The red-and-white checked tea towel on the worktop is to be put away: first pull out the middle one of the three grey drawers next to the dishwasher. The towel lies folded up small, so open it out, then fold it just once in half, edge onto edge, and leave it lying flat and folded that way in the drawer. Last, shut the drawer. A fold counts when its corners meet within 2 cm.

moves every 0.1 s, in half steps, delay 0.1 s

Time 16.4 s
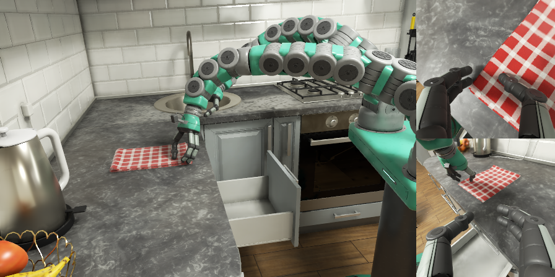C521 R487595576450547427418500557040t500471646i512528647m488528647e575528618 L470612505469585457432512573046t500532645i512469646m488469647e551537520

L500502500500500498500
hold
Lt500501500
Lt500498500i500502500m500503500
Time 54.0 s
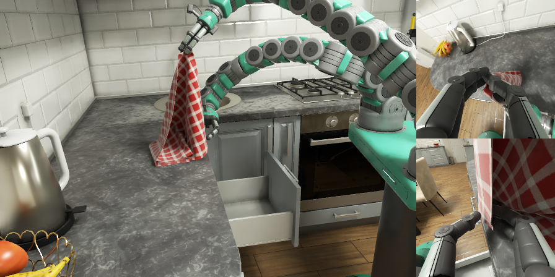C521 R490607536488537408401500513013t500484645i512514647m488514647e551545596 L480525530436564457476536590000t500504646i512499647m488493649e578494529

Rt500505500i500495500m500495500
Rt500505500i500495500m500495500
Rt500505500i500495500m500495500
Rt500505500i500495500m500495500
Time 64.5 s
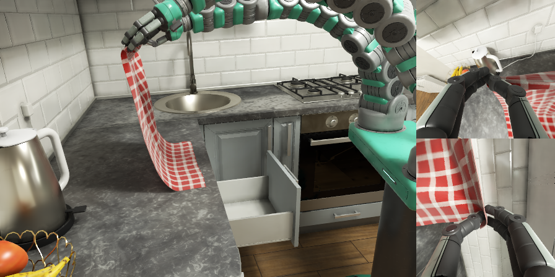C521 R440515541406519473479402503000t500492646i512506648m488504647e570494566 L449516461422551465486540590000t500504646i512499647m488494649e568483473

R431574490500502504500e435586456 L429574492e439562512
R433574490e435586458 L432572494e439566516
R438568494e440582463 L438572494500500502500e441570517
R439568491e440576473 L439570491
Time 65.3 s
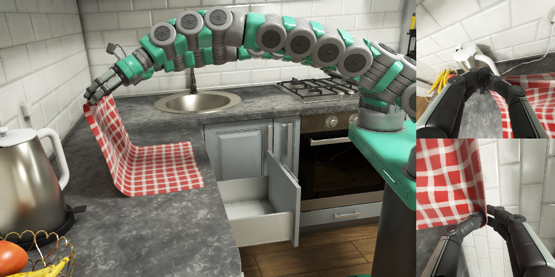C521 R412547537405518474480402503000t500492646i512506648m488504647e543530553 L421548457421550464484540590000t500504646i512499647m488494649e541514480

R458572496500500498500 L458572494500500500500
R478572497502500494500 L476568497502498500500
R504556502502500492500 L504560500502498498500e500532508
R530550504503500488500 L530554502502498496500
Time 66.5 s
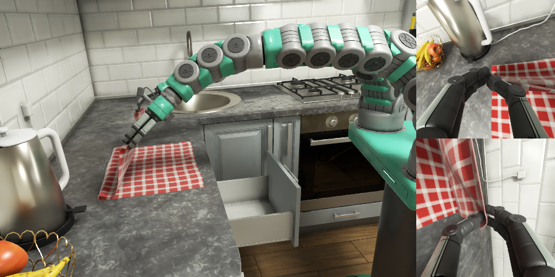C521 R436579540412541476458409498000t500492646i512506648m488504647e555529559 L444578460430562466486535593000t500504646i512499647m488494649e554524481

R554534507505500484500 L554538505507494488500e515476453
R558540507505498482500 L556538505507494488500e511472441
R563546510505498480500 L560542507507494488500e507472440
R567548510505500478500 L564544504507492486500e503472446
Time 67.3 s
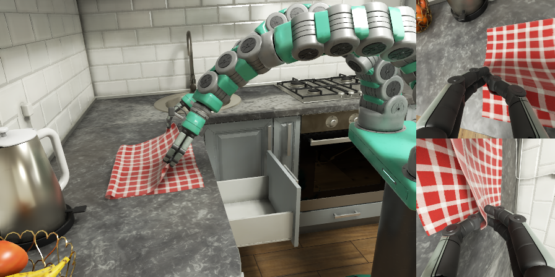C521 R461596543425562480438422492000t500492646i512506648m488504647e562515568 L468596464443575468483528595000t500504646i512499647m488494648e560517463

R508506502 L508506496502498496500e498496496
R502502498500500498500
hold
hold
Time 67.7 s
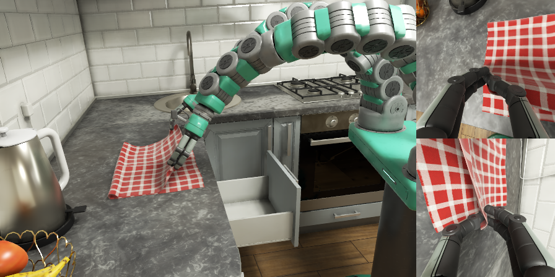C521 R463598544426564480436424492000t500492646i512506648m488504647e563514567 L470597463445577468483527595000t500504646i512499647m488494648e560515462

hold
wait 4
R502506502502500498500 L504506502502494498500
R506512504504500496500 L510512503502488498500e493498518
R510522505504500494500 L516520505504480496500e490498531
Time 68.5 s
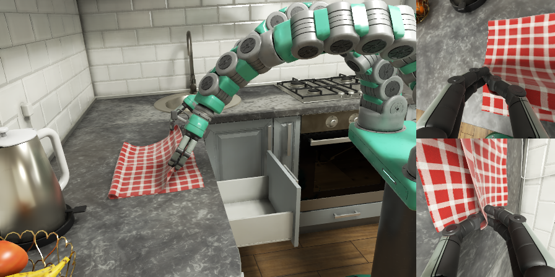C521 R463599544427565480435424491000t500492646i512506648m488504647e562514567 L471598464447578467480526594000t500504646i512499647m488494648e560515463

R512530507506500492500 L522526505506472492500e488506539
R513534509507498490500 L526530506508468492500
R515534509507498490500 L527532508508466492500
R515534509508500492500 L529536508506468492500
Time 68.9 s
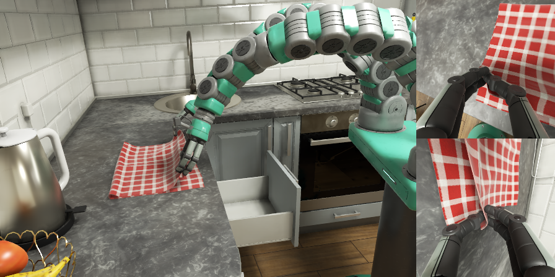C521 R466606546432571483430430487000t500492646i512506648m488504647e560514563 L477605465460583460460523589000t500504646i512499647m488494648e557518472

R512532507508500492500 L524534507504474492500
R508526506 L514528505502484496500e487510523
R506522504502500498500 L510526503500492498500e488504509
R508516502 L508522500e494506500
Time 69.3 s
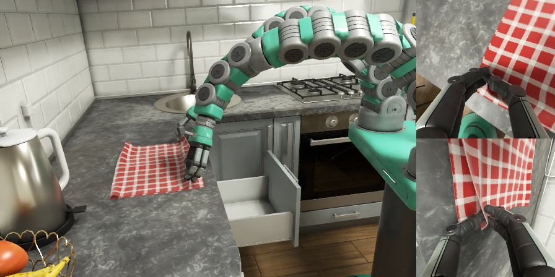C521 R468612547435574486427433484000t500492646i512506648m488504647e559516561 L480611466468585457449523583000t500504646i512499647m488495648e555520477

R510510501 L506512500
R518506501 L512506501
R528504502 L522506501
R536504504 L528506502
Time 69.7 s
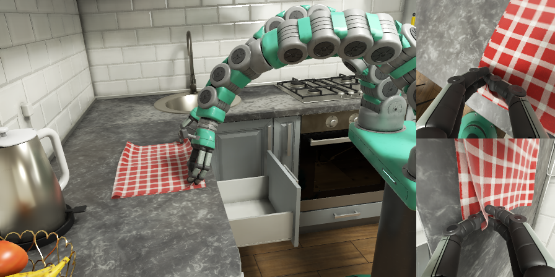C521 R471613548434574486428433484000t500493646i512506648m488504647e560516563 L483612466468584457449523583000t500504646i512499647m488495648e555520477

R542504504 L532506504
R544504505 L534506504
R542504504 L532506502
R532504502 L524506501
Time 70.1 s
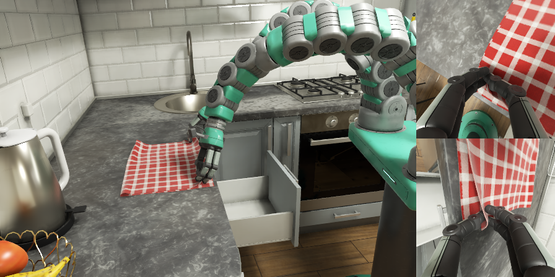C521 R480613549434574486428433484000t500493646i512506648m488504647e566514568 L489612467468584457449523583000t500504646i512499647m488495648e558518474

R522504501 L516506501
L510506499
hold
R500504500 L502506498
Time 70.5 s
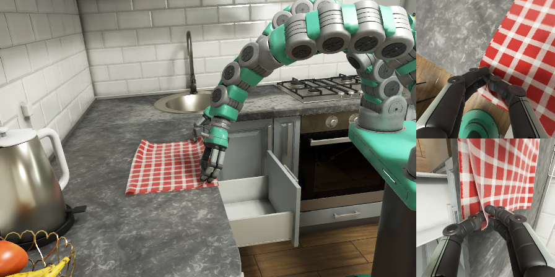C521 R484613549434574486428433484000t500493646i512506648m488504647e569513571 L492612467468584457449523583000t500504646i512499647m488495648e559517472

hold
hold
R500498500 L502506498502500500500
R500492500t500507496i500493496m500495497 L504504496t500496496i500500498m500503497
R498488500t500497498i500502498m500505498 L506504494t500514499i500484500m500487499
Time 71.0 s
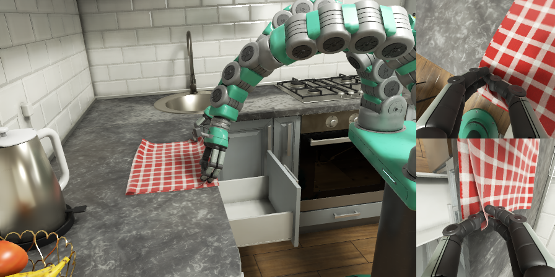C521 R484613549435574486427433484000t500493646i512506648m488504647e569513570 L492612467468585457449523583000t500504646i512499647m488495648e559517472

R498488500t500491499i500509499m500511499 L506504494t500524500i500475500m500483499
Rt500490500i500510500m500511500 L504502494502494502500t500526501i500477501m500476500
L504502496504490506500t500520500i500484500m500482500
R504500502 L506502498504488506500t500518501m500490500
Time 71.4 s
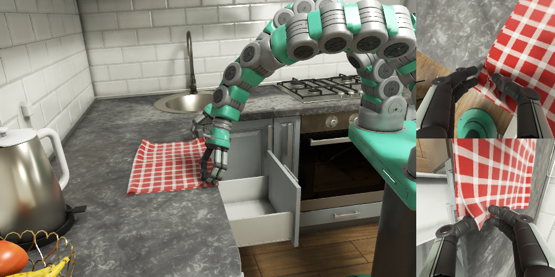C521 R484611549435574486427433484014t500484645i512515647m488515646e569511569 L493613466468585457445520581032t500523644i512474647m488473647e560517469

R510500501i500501500 L506502498504488506500t500516501i500496500
R516502503 L506504498504490504500t500513501
R522502503 L506504496504492504500t500511502
R528502504 L506504498502492504500
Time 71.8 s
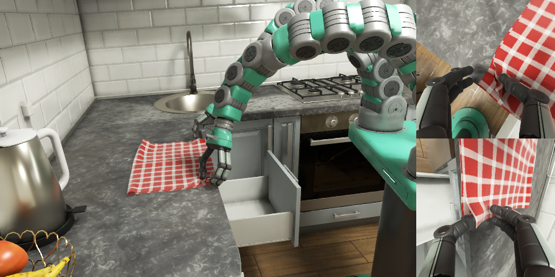C521 R487611550434574486428433484017t500483645i512516647m488516647e572511572 L495613465468585458438515577046t500533644i512471647m488470647e561517467

R534502504 L504504498502494502500t500507502
R538502504 L504504496502494502500
R536500504 L506504496500494502500t500504502
R528498504 L506504496500494502500t500502501
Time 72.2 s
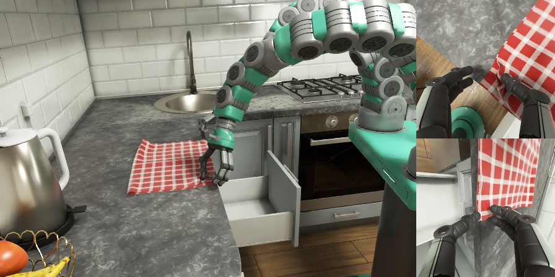C521 R494611551434574486428433484017t500482645i512516647m488516647e575511575 L496612465468585458435513575049t500537645i512471647m488470647e561517466

R520500503 L504506496t500500501
L502506496500498500500t500498501
R502502500 Lt500496500
Lt500494500
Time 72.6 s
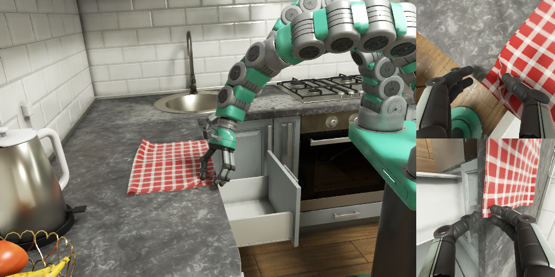C521 R497611551434574486428433484017t500482645i512516647m488516647e579510578 L496612464468585458433511574051t500538647i512471647m488470647e562516465

Lt500493500
Lt500493499
Lt500493499
Lt500494499
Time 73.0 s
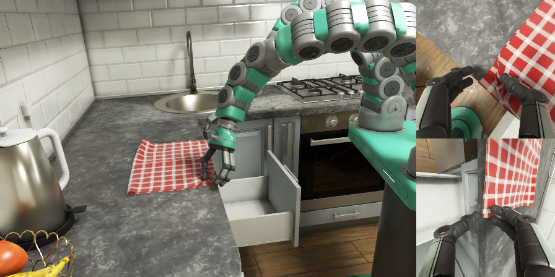C521 R497611551435574486427433484017t500482645i512516647m488516647e578510577 L496613464468585458433511573046t500534646i512471647m488470647e562516465

Lt500495499
hold
Lt500497500
L500502498
R500500502498500500500 L500500498t500496500i500503500m500503500
R498498508492502500500 L502492498t500498500i500502500m500502500
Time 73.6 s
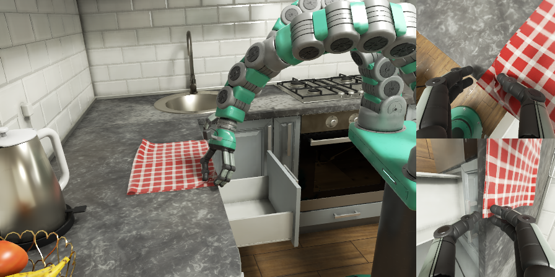C521 R497611551435574485427433484017t500482645i512516647m488516647e578510578 L496613464468585458433511573040t500528645i512471647m488470647e562517465

R497494518484504501500 L502482502t500495499i500505499m500505499
R496490530472508500500 L505470512496506498500t500491497i500508498m500508498
R494486542460512498500 L505462526492512496500t500500501i500502500m500502500
R493484550452512499500 L507466548486524493500t500500501i500501500m500500501
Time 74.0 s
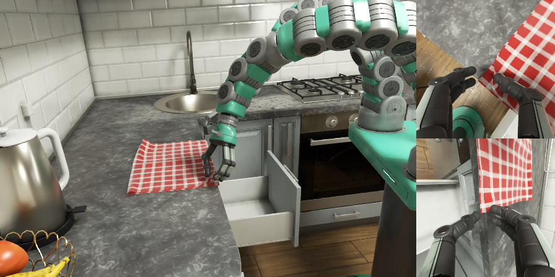C521 R496609557434571475426432502017t500482645i512516647m488516647e582514593 L497607466467584457436515576028t500522644i512477646m488476645e563513467

R491484555450514501500 L510476566479534491500t500504501i500498501
R491484555450514499500 L510486574475540489500t500502500
R491486555450512497500 L509488580473542490500
R491490553451510489500e505524554 L511490582471542490500
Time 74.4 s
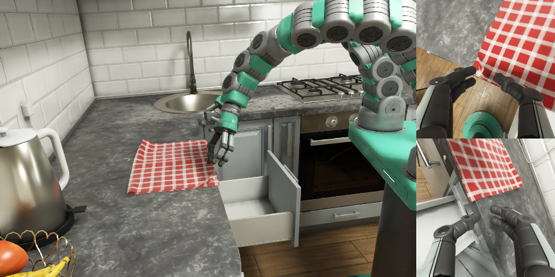C521 R495606567432561460427439530017t500482645i512516647m488516647e588522609 L499603479462580453458530586033t500525645i512476646m488475647e565511477

R489492553453510483500e484506537 L511492582471542488500
R491494551455508479500 L511492582473544488500
R489498553454506475500 L509492584473544488500
R491498549456504474500 L511498584473544490500
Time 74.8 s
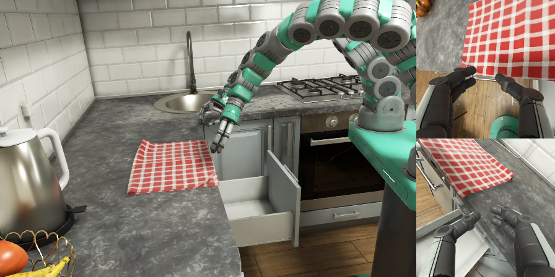C521 R493604577437554445423464552017t500482645i512516647m488516647e586525619 L500601497453574451489550586033t500526645i512476647m488475647e569510496

R491500549458504474500 L511502588473544490500
R492500541463504478500 L509508588473542488500
R494500530471502484500 L509512592473542488500
R495500518483502491500 L511514592475544489500
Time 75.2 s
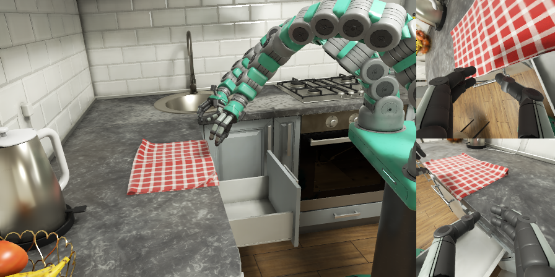C521 R491604587445547431421497561017t500482645i512516647m488516647e577531626 L502602519443568454524568570033t500526645i512475647m488475647e575513517

L509510592475544489500
R500502500498500500500 L507514590475542489500
R502502500 L507518586477538489500
L500524574481532491500
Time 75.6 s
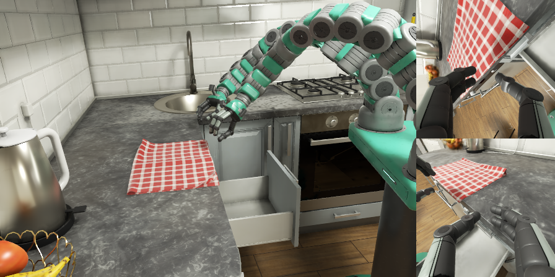C521 R490604588445545430421500561017t500482645i512516647m488516647e577532626 L503605536436565459546575548033t500526645i512475647m488475647e580517527

L492528565486524495500
L487532555492516496500
L485532549494512498500
L488524535496510498500
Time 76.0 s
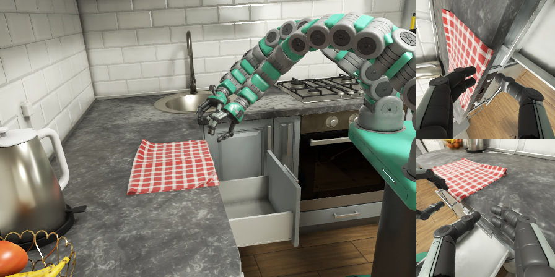C521 R491604588445545430421499561017t500482645i512516647m488516647e577532627 L502611550433564463555576533033t500526645i512475647m488475647e582524539

L491518523
L495506512
hold
hold
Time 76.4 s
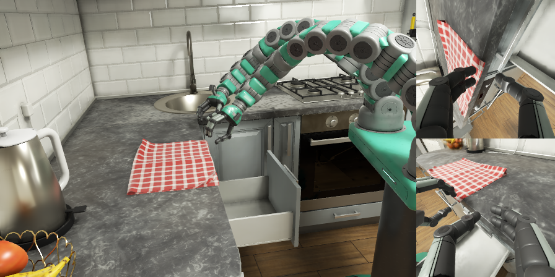C521 R491604588445545430421500561017t500482645i512516647m488516647e577532627 L500614554432564464557577530033t500526645i512475647m488475647e582529544

L500500500
Lt500501500i500498500m500499500
L494504498
L488508499t500501500i500499500
L478512497
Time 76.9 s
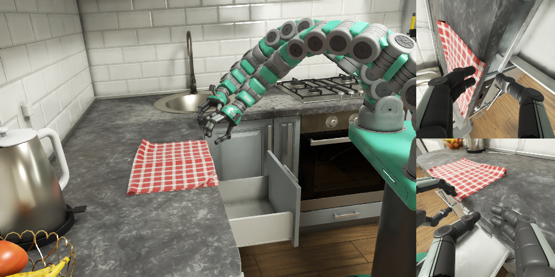C521 R491604588445545430421500561017t500482645i512516647m488516647e577532627 L499614554432564465557577530035t500526645i512474647m488474647e581529544

L470516496
L470518494
L472518494
L480514495
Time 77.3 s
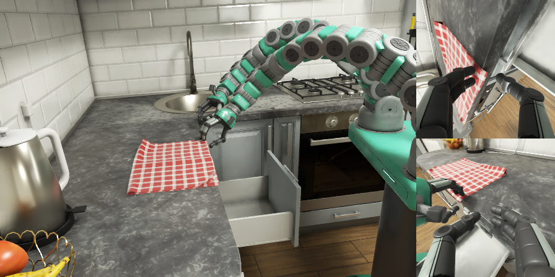C521 R491604588445545430421499561017t500482645i512516647m488516647e577532627 L493618553432565464557576530036t500527645i512474647m488474647e578533544

L488510497
L498504500
L502502500
L506502500
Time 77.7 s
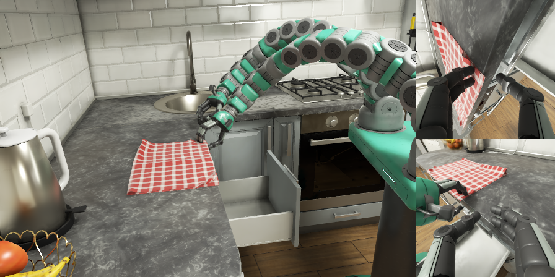C521 R491604588445545430421500561017t500482645i512516647m488516647e577532627 L491619552432564464557577530037t500527645i512473647m488473647e577536544

L506502502m500502500
L504502502i500502500
hold
Li500503499m500503499
Li500504499m500504499
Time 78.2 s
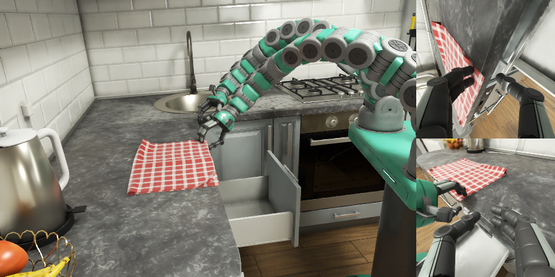C521 R491604588445545430421500561017t500482645i512516647m488516647e577532627 L492619553432564465557577530037t500527645i512472647m488472647e577536544

Rt500497500i500503500m500503500 Lt500498500i500505499m500505499
Rt500491500i500509500m500509500 L500500498t500496500i500506500m500506500
Rt500489500i500511500m500511500 L498498498t500496500i500505500
Ri500509500 L496496498t500496500i500505500
L496496498t500496500i500506499m500506499
L498496498t500496501i500506500m500506500
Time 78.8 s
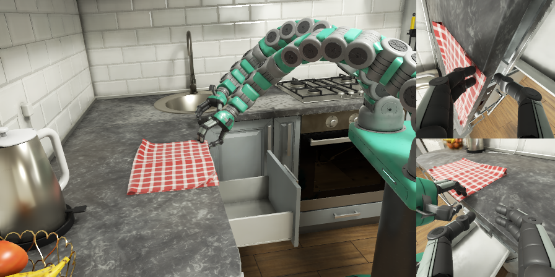C521 R491604588445545430421500561037t500472645i512526647m488526647e577532627 L492619552432564465557577530030t500523645i512475647m488476647e577535544

L500496498t500496501i500505500m500506500
L502496498t500495500i500505500m500506500
L504496498t500494500i500506500m500507500
L504496500t500494499i500506499m500507499
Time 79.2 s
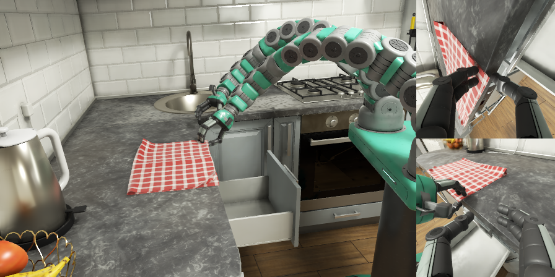C521 R491604588445545430421500561040t500471645i512528647m488528647e577532627 L491618552432564465557577530020t500517646i512480647m488481647e577534544

L504496500t500494500i500506500m500507499
L504496500t500495500i500506500m500507499
L504496498t500495500i500506500m500507499
Lt500495500i500507500m500506500
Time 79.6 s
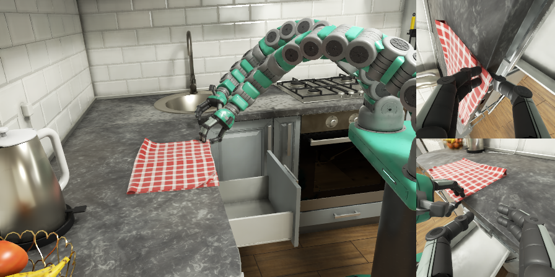C521 R491604588445545430421500561040t500471645i512528647m488528647e577532627 L492617552432564465557577530007t500510646i512486647m488487647e577533543

L502498498t500495500i500507499m500506500
L502500500t500494500i500508499m500507500
L502500500t500494500i500503499m500508499
L502492500t500497499i500505498m500504498
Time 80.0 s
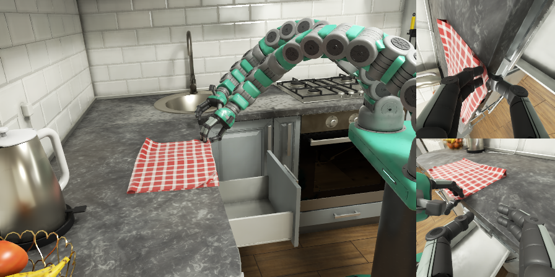C521 R491604588445545430421500561040t500471645i512528647m488528647e577532627 L493616552432564465557577530000t500507647i512489648m488490648e577532543

L500482500500500498500t500492496i500509496m500508496
L500460500502502496500t500488494i500512495m500511495
L498440498t500486493i500513495m500513495
R502500494500502500500 L490422495500504500500
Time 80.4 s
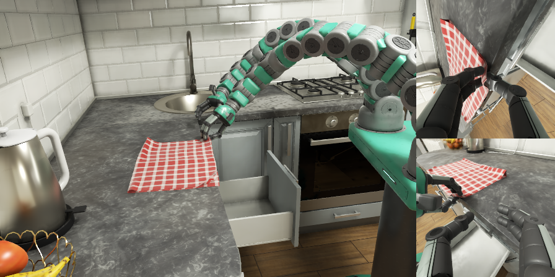C521 R491604588445545430421500561040t500471645i512528647m488528647e577532627 L493610552433566466558575530000t500505647i512491647m488492648e578526540

R507502488500504500500 L483412491500506502500
R513502479500506498500 L477406487498508504500
R516500473500510498500 L473402486496508506500
R518498469502510500500 L473402488496508508500
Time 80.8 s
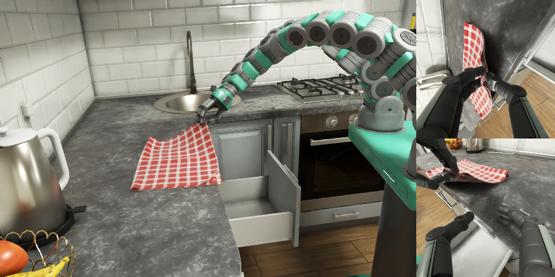C521 R492605585443546432423500564040t500471645i512528647m488528647e581531626 L489591549430564468558577526000t500505647i512491647m488492648e579514533

R520502465502510500500 L475404489498510508500
R520504467500512498500 L475408489498510506500
R520502465500512498500 L477408489498508506500
R518500469502510500500 L481414491498508506500
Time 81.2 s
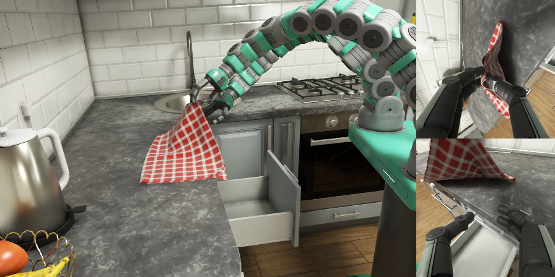C521 R496605578438546436428500569040t500471645i512528647m488528647e586530625 L484573547426561472557579522000t500505647i512491647m488493648e580506528

R520502467502508500500 L483422491498508504500
R515502477502508498500 L486444493498506502500
R509500483 L492462496498504502500
L496480498
